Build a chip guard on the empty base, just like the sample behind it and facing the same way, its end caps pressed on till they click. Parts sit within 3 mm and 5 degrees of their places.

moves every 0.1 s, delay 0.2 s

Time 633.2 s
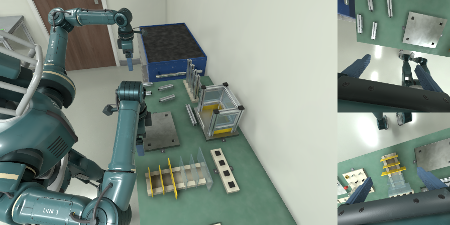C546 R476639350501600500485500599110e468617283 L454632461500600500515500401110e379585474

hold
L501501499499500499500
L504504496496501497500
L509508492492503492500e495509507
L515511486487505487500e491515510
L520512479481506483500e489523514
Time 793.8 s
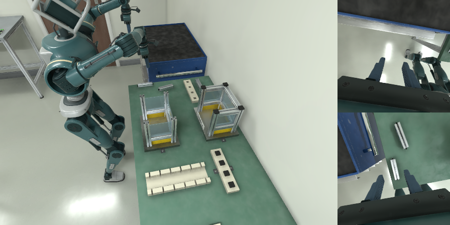C546 R465674523513599503520500402050e455601449 L425655606500600500516500401043e356627613

R499548500
R499539500
R500528500
R500515500
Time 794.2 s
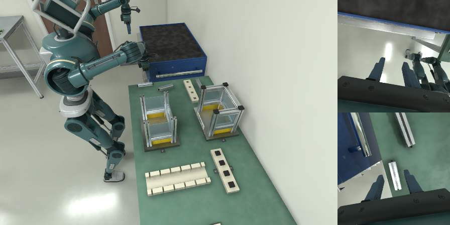C546 R465696524514599503521500402050e457612453 L425655607500600500516500401043e356627613

hold
R500500500
hold
R500501500
R500509501
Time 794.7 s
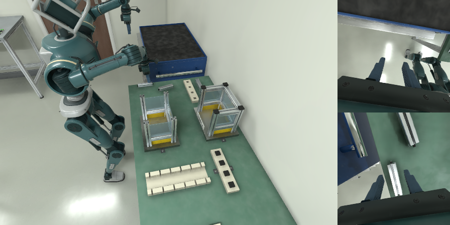C546 R465702524514599503520500402050e457616454 L425655606500600500516500401043e356627613

R500517502
R500520502
R501519501
R500517500e502518500
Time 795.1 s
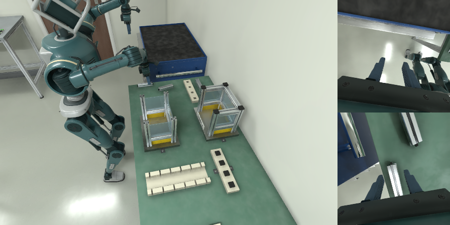C546 R465707525514599503520500402050e457619455 L425655607500600500516500401043e356627613

R500514500e502516498
R500508500e501509498
Re500502500
hold
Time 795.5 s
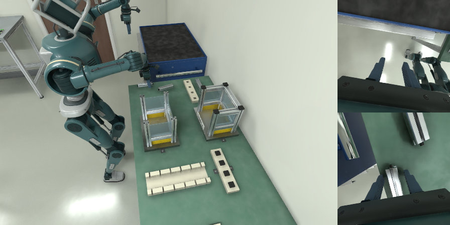C546 R465714525514599503520500402050e458626456 L425655606500600500516500401043e356627613

R500500500500499500460
R500501500500499500460
R500500500500500500460
R500500500500500500462
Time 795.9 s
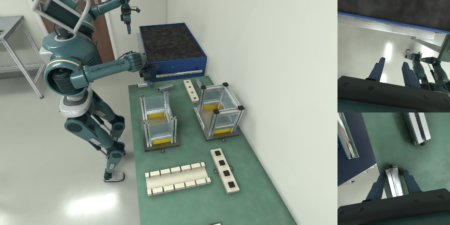C546 R465714525514599503521500402042e458626456 L425655606500600500516500401043e356627613

hold
hold
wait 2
R500487498
R502475493
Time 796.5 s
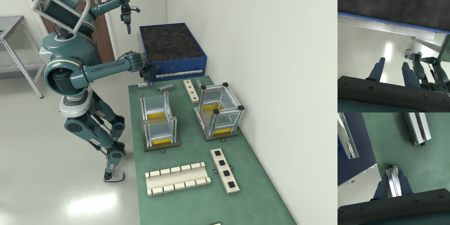C546 R465714525514599503521500402025e458626456 L425655606500600500516500401043e356627613

R506470480
R509470467
R511470460
R511471458
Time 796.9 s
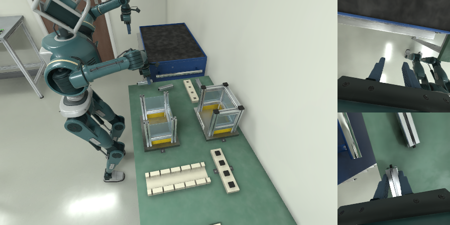C546 R466705521514599503521500402025e459620451 L425655607500600500516500401043e356627613

R510472458
R511472459
R511472458
R511472458
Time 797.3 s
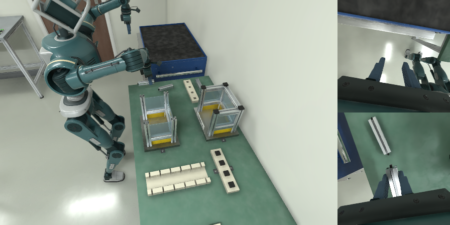C546 R471693502514599504521500402025e462610431 L425655607500600500516500401043e356627613

R511471458
R511471459e487485459
R511472459e485488461
R512472458e483492461
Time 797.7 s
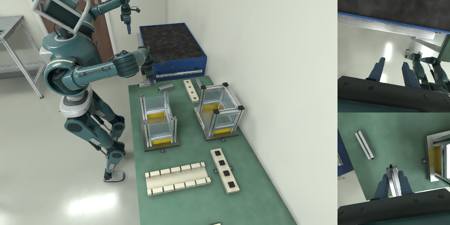C546 R476680484514599504521500402025e459603411 L425655606500600500516500401043e356627613

R511474458e482495462
R511476457e481497464
R512481455
R513487452
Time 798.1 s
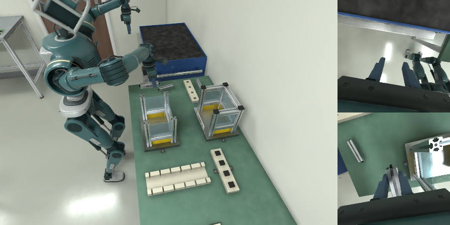C546 R481668465514599503521500402025e451599393 L425655606500600500516500401043e356627613

R513493451
R513498451
R513500450
R513500449e479511475
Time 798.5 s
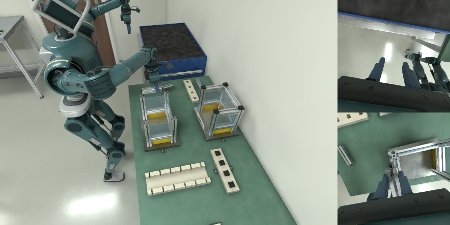C546 R486661445514599504522500402025e443601377 L425655606500600500516500401043e356627613

R513500450e480509479
R513499451
R513500451
R512500453
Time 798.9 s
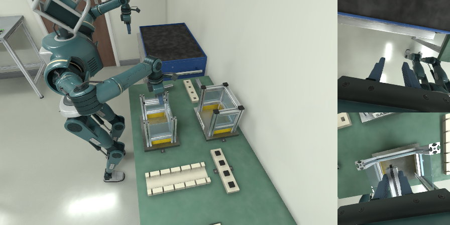C546 R492661422514599504522500402025e433607365 L425655606500600500516500401043e356627613

R510500463
R507500474
R504499487
R501499496
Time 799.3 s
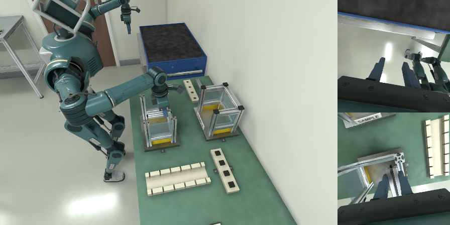C546 R498661403514599504521501402025e427612359 L425655606500600500516500401043e356627613

hold
hold
R500500501
R500502500
R500504500
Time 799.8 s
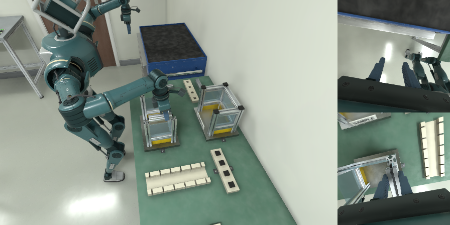C546 R499661399514599503521500402025e426613359 L425655606500600500516500401043e356627613

R500505500
R499506500
R499506500
R500505500
